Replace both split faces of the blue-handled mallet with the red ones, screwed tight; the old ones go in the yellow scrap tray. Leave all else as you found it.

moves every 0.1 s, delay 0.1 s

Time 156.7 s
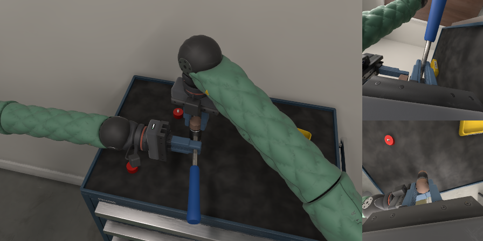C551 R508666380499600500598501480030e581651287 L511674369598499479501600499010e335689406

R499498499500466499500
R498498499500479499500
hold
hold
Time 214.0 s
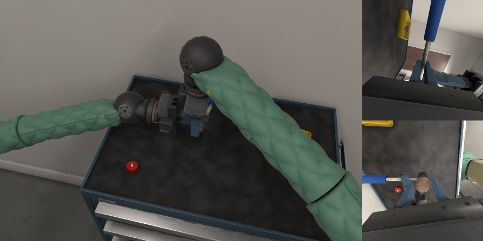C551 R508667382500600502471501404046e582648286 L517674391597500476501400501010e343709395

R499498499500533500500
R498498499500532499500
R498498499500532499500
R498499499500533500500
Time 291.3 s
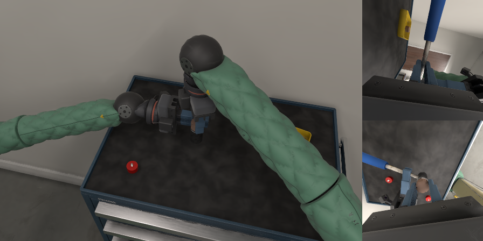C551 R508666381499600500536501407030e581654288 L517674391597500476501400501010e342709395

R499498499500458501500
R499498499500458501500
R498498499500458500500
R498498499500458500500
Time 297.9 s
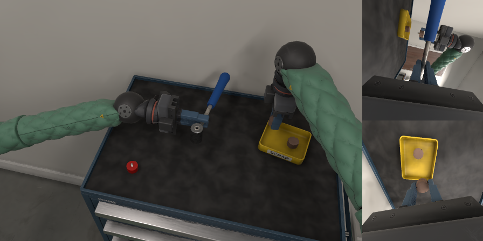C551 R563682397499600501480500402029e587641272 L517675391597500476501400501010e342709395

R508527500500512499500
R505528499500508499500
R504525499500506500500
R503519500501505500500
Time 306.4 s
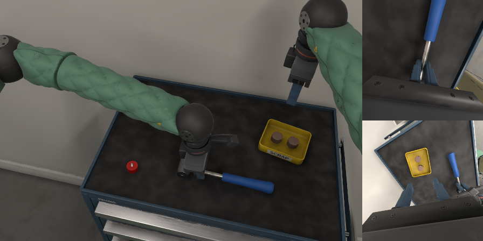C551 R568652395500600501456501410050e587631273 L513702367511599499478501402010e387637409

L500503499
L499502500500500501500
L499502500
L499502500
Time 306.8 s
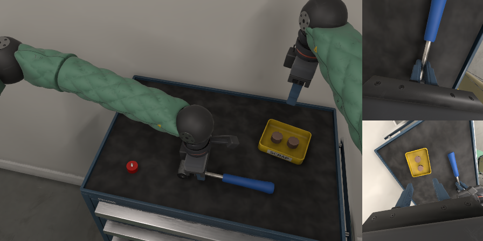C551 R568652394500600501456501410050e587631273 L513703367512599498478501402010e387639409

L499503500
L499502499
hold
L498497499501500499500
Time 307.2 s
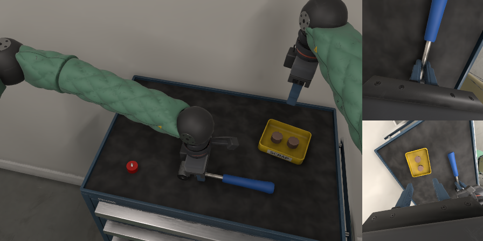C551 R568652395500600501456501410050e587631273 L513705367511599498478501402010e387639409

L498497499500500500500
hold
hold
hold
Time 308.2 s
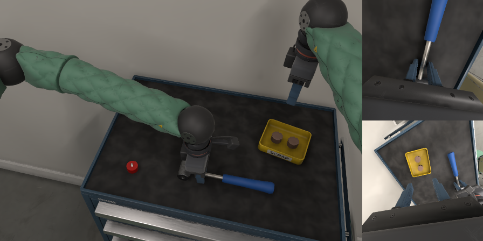C551 R567651395500600501456501410050e587630273 L513705367510599497478500402022e388640409

hold
L498498499500500500500
L498499499
hold
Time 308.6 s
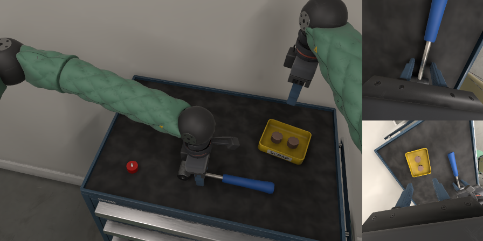C551 R568652394500600501456501410050e587631273 L513705367510599498478500402040e388639409

L498494499500500501500
L498489499501500502500
L497483499501500503505
L496479498501500505504
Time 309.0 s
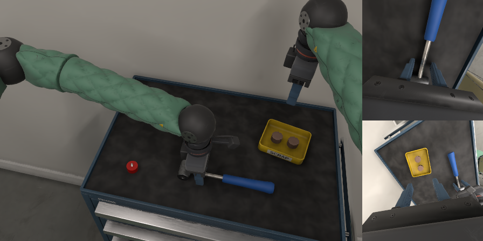C551 R568652395500600501456501410050e587631273 L513702367508600498478500402040e389637409

L494473499501500506500
L491471499501500507505
L481476502501500505500
L469486503501500503500
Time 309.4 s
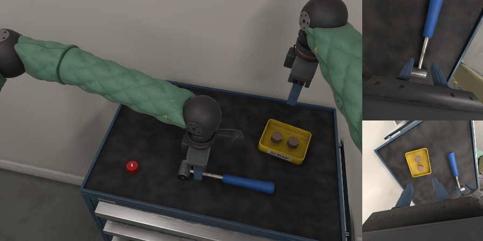C551 R568652394500600501456501410050e587630273 L511692367500600500478500402044e389629408

L460495504
L457499504
L455500504500500500505
L456498504499500500503
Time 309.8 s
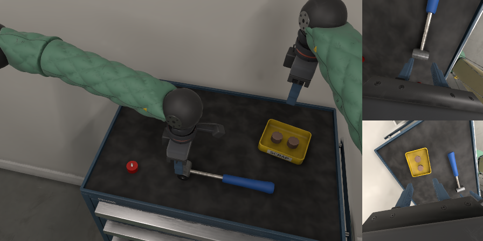C551 R567651395500600501456501410050e587630273 L495691369499600501478500402050e374628413

L456497504
L455497504
L458500505
L464503505500500501503e470502503
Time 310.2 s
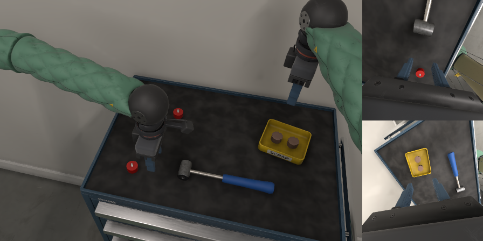C551 R568652394500600501456501410050e587631273 L477690371499600500478500402048e357629415

L474508503
L481511501500500500504
L487512500
L490509500
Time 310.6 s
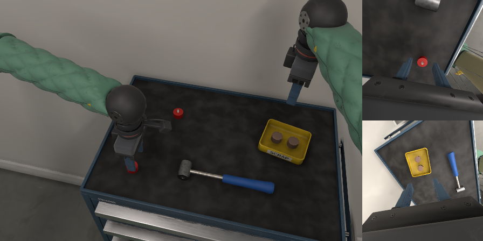C551 R568652394500600501456501410050e587631273 L467694372499600500478499402052e349630416

R498498499 L494504499
hold
hold
hold
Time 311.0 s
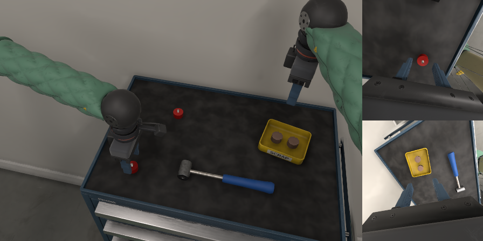C551 R567652394500600501456501410050e587631273 L465696372498600500478499402052e348631416

hold
Re497507509 L498501500500500500503
L498504500500500500496
L498508500
L499509501501500500491
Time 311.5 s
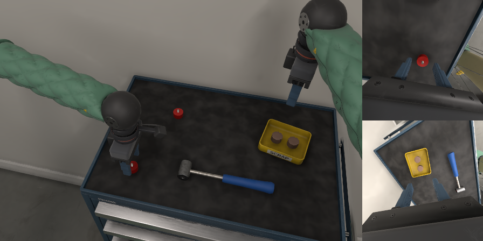C551 R568652395500600501456501410050e587632273 L465698373498600500478499402048e347633416

L498513499
L498512499
L499509499
L499507500
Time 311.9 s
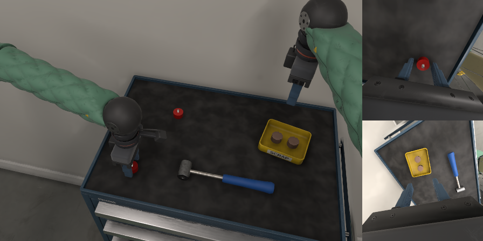C551 R568652394500600501456501410050e587632273 L465703373498600500478500402046e348636416

hold
L498500500500500499503
hold
L499498499500500500460
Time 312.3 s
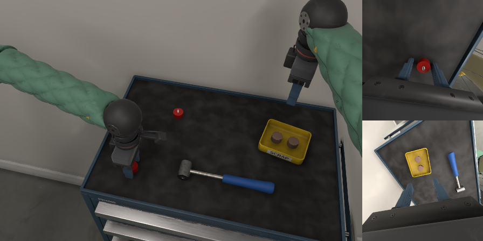C551 R568652394500600501456501410050e587632273 L465704373499600500478500402049e347637416

L499498499500500500460
L499499499500500500460
L499499499500500500490
L499499499500500500490
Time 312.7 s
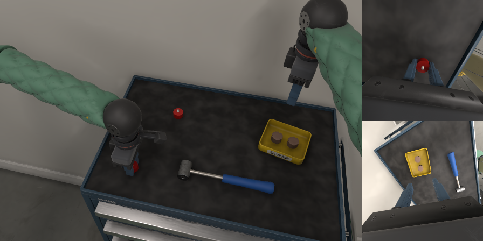C551 R568652394500600501456501410050e587632273 L465704373498600500478500402029e347637416

L499499499500500500490
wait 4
R497498498499501501500 L499494499
R494499497499502503500 L499489499
R490500497498503504500 L500484500500500499500
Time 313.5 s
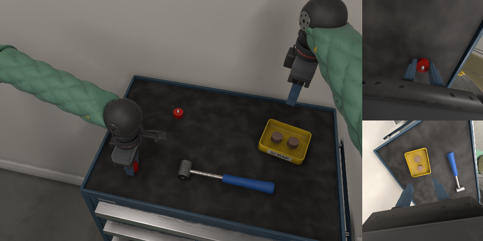C551 R567652394498600500455499411050e587632273 L465702373498600500478500402029e348636416

R488501496497504506500 L501482500500500497500
R485501495496505508500e498499507 L503483500499500494500
R483502494495507509500e498495506 L504486500498500491500
R480503493495508511500 L506486501498499488500
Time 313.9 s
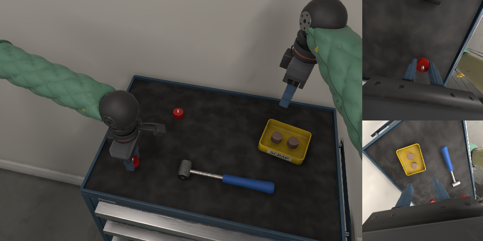C551 R562653393488599496449490414050e587631273 L467696373506600499478500402029e344634416

R478504492494509512500 L508486501497499486500
R477503492494509513500 L510484502497500485500
R476503492493509514500 L510485502497500484500
R477504492493509514500 L510486502497500484500
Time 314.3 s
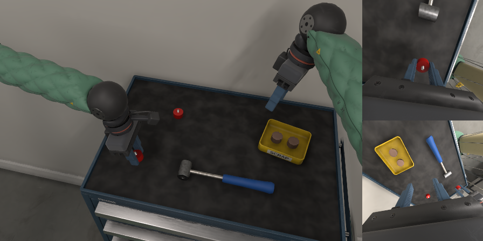C551 R553655390469595490442473423050e587634273 L471691374525597495479500402029e336639416

R477502492493509513500e499508503 L510485502496500484500e483516498
R477502493494509513500 L509485501496500485500
R477501493494509513500 L509484501497500484500
R477503493494509514500 L510485501497500484500
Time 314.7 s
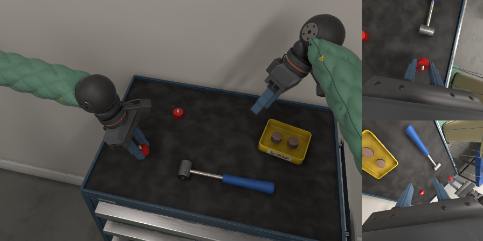C551 R545657388451586487440456434050e588637271 L475685375546588490479500402029e329644415

R477502493494509513500 L510486501497500485500
R478503493493509513500 L510486502496500485500
R478501493493509513500 L509486501496500484500
R477502494494510514500 L509486502497500484500
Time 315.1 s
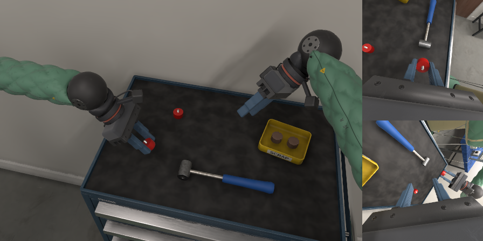C551 R536658385434574487442439446050e588641268 L480680376563576486479499402029e323652414

R476501494494510514500 L509486502497500484500
R478501494494509513500 L509487501497500484500
R478501494494509513500 L509488501497500484500
R478501494494509513500 L508488502497500485500e494522495
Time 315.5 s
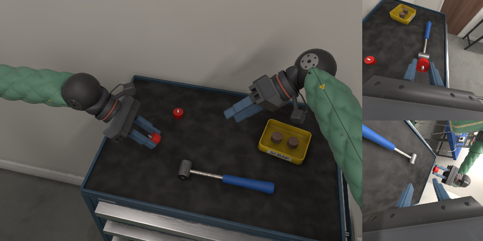C551 R528660383420559491448424460050e589646263 L484675377578560483479500402029e319662412

R479501494494509514500 L507488502496500485500
R479501495494509513500 L507488502496500485500
R479502495493509513500 L507488502497500484500
R478501495493509513500 L508489501497500484500
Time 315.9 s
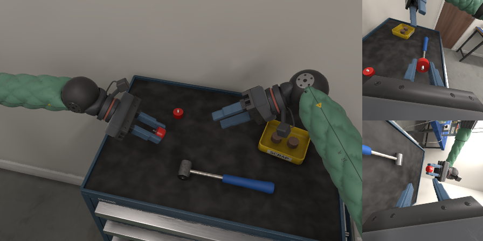C551 R519661381410543498459413473050e590650257 L487671378589541480478499402029e316670409

R479501495494509514500 L508489501497500484500
R479500495494509513500 L508490501497500484500e503524493
R479501495494509513500 L507490502497500485500
R479501496494510513500 L506491501496500486500
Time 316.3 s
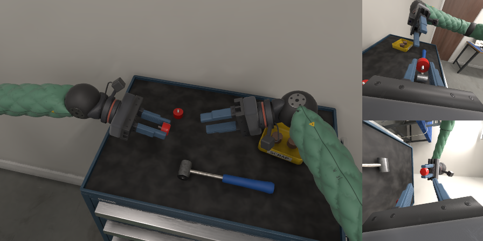C551 R512662380403525507474405485050e590654251 L491667379595520478478499402029e316680407

R480501496494509513500 L505493500497500487500
R481500497494508512500 L504494499498500489500
R482501500495507511500 L503494499498500492500
R484501502496506509500 L502495499498500494500
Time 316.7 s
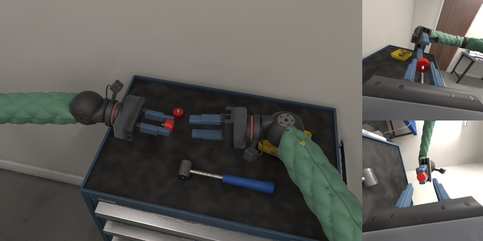C551 R504663379402510517489401496050e590658246 L493665379597505478478499403029e317687404

R485500502496505507500 L502496499499499495500
R488499502497504505500
R491499502499503504500 L499497498500500499500
R494499501
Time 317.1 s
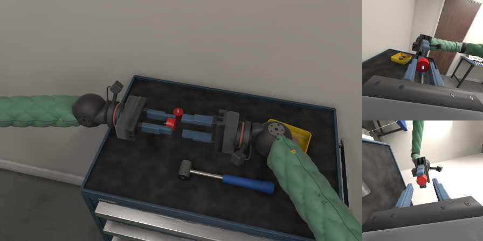C551 R500664380403502522498400500050e590661246 L494665380598501478478499402029e317689404

R497498500500501501500
hold
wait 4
L499498496
hold
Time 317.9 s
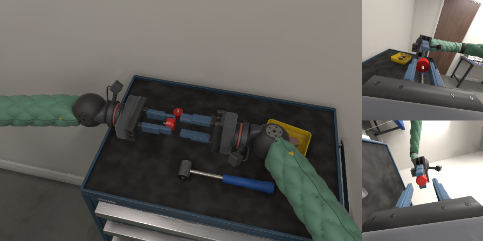C551 R500664380403501523499400500050e590661246 L494665380598501478478499403029e317688404

hold
hold
R496499500500500500503
R493500500500500500496
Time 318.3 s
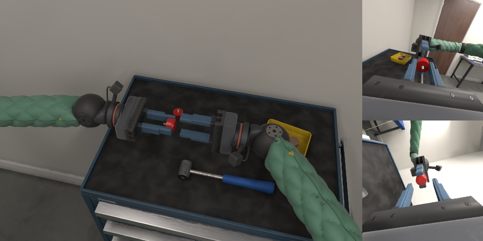C551 R499664381403501523499400500050e590661246 L494665379597501478478499403029e317688404

R489500500
R488500501
R487500502
R486500502500500499496
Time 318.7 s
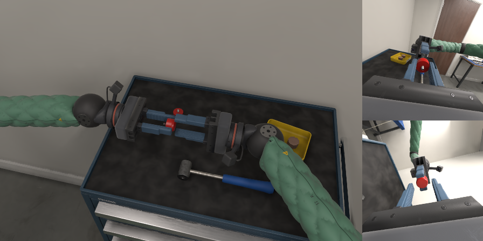C551 R495665381403501523499400500046e589662248 L494665379598501478478499403029e317688404

R488499501
R491498501500500500500
hold
hold
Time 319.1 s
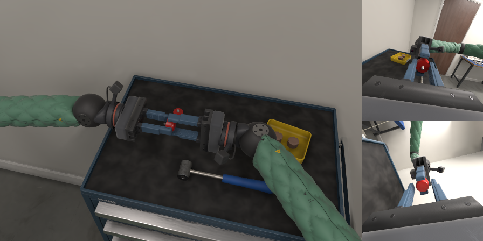C551 R492665382403501523499400500042e589663250 L494665379597501478478499403029e317688404

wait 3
R498499499
R498499498
L499498498
hold
R498498499500500500460
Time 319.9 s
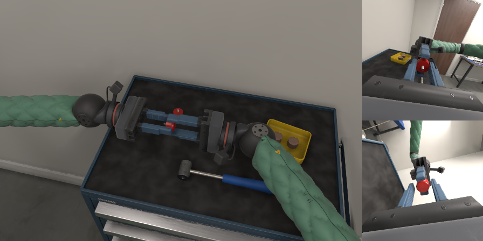C551 R492665382403501523499400500042e589663250 L494665380598501478478499403029e317688404

R498498499500500500460
R498498499500500500460
R499498500500500500466
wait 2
R499499499
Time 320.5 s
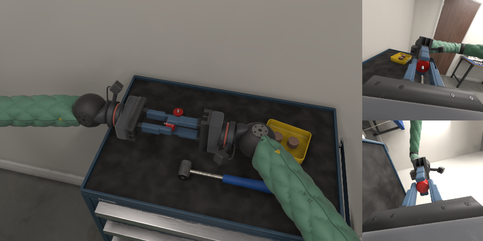C551 R492665382403501523499400500029e589663250 L494665380598501478478499402029e318688404

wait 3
L498498498500500500521
hold
hold
L499498497
R498498499
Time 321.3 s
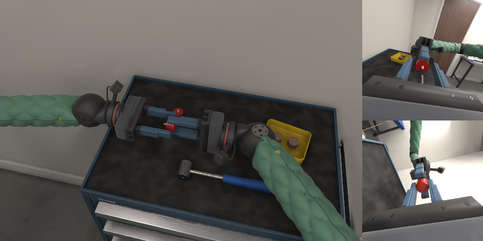C551 R492665382403501523499400500029e589663250 L494665380598501478478499402050e317688404

hold
hold
hold
R501498499
R507498498
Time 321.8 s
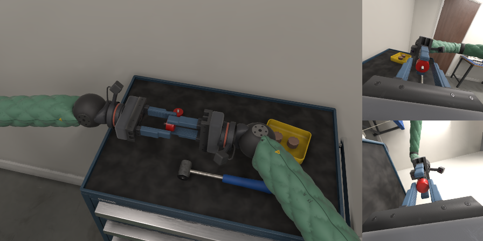C551 R492665382403501523499400500029e589663250 L494665379597501478478499403050e317688404

R514499496 L497498498
R520499494 L494497499
R524498494501499499500 L492498500
R526498494502497498500 L493499499501500502500
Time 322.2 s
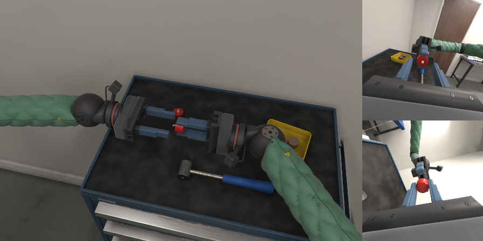C551 R500665380403501523499400500029e589662245 L492665380597501478478499403050e316688404

R523498496504495495500 L496502498501500505500e500490504
R518496498507492493500 L499502497501500507500
R513495500509489491500 L501504497502500509500
R513495502510487490500e498496527 L502505497503500511500
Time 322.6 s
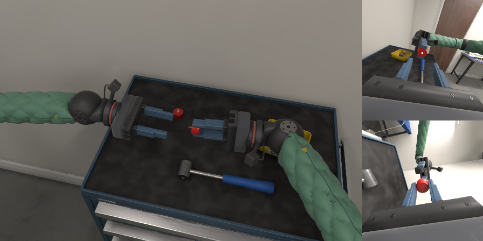C551 R509664379401508513490401490029e590660247 L492666380597510478478499403050e316684405

R512495502510487490500 L503506497503500512500
R513495501511488490500 L503506495503500513500
R512496500511488490500 L503505495503500513500e515480510
R513495501511488489500 L504505495503500512500
